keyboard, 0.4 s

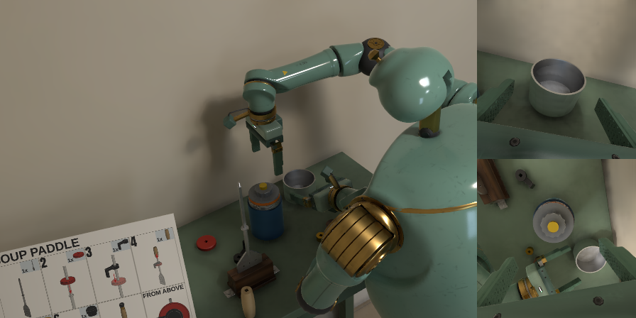R -31 990 1352, 0 100 0, -44 0 90, 110. L 82 1157 1425, -50 34 79, 85 0 53, 110. Base. Camera 1223, -6 59 81, 99 10 0

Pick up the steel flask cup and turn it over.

L> a9 f7 w16
